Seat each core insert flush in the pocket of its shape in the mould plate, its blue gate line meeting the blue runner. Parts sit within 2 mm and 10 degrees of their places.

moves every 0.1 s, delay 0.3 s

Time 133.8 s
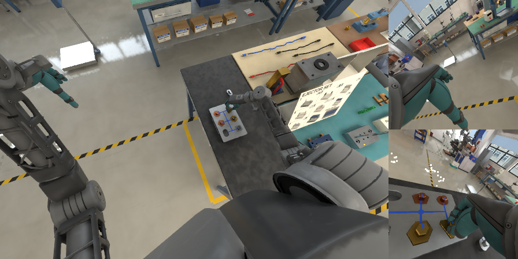C571 R561695353494600498404495529008t515535624i524558625m506558625r490543555e606637264 L398590314500600500559500419096t515512623i521394624m504394625r487393622e419606231

R500501501
R500501501
hold
hold
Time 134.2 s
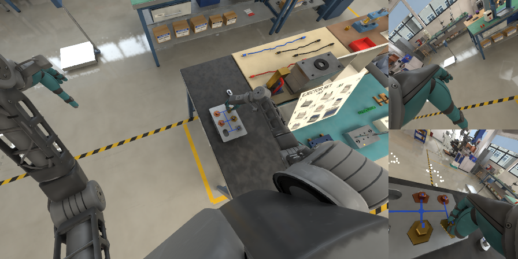C571 R561696353494600498404495529008t515535624i524558625m506558625r490543555e606637264 L398590314500600500559500419096t515512623i521394624m504394625r487393622e419606231

hold
R500499500
hold
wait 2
R500500501t499506498i499497499m500497499
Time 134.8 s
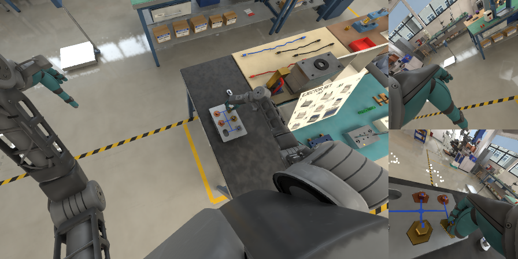C571 R561696354494600498404495529008t515535624i524558625m506558625r490543555e606637264 L398590314500600500559500419096t515512623i521394624m504394625r487393622e419606231

Rt500501500i500499500m500499500
Rt500498500i500502500m500502500
Rt500496500i500504500m500504500
Rt500494500i500507500m500508500r500500501
Rt500491500i500510500m500510500r500499505
Rt500494500i500507500m500507500
Rr500499505
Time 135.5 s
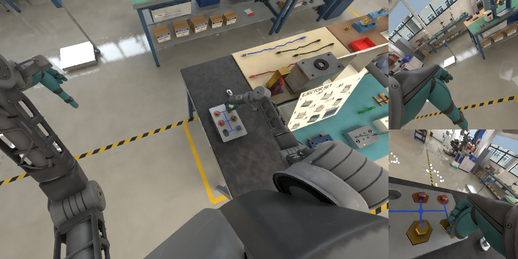C571 R561696354494600498404495529012t516532624i524560625m506560625r490543555e606637265 L398590314500600500559500419096t515512623i521394624m504394625r487393622e419606231

Rr500499505
Rr500499505
Rr500499504
R500498499
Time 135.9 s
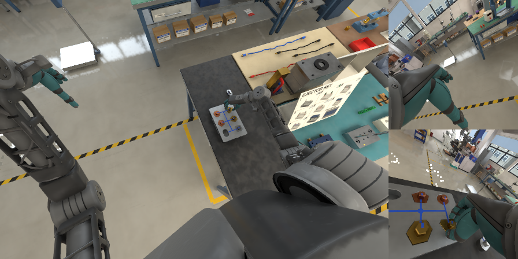C571 R561696354494600498404495529029t516525624i524569625m506569625r490542560e606637265 L398590314500600500559500419096t515512623i521394624m504394625r487393622e419606231

R500496499
R500492500
R500489500
R500486500
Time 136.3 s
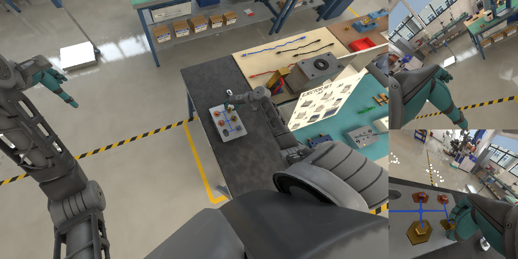C571 R561696354494600498404495529029t515525624i524569625m506569625r490540566e606637264 L398590314500600500559500419096t515512623i521394624m504394625r487393622e419606231

R500487500
R499492500
hold
hold
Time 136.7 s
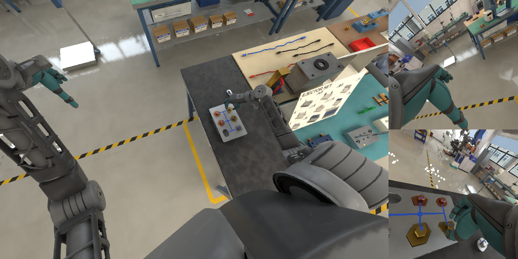C571 R561692353494600498404495529029t515525624i524569625m506569625r490540566e607637264 L398590314500600500559500419096t515512623i521394624m504394625r487393622e419606231

hold
R501500501500501500500
R501500502500503500500
R501501504500507500500
R501501505500510499500
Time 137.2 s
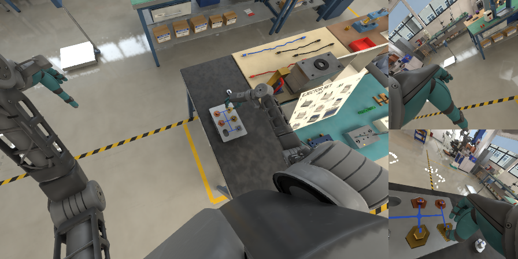C571 R560690353494600498404495529029t515525624i524569625m506569625r490540566e608637264 L398590314500600500559500419096t515512623i521394624m504394625r487393622e419606231

R501500507499513499500
R501499509499516499500
R500500510499517500500
R500500510500517499500
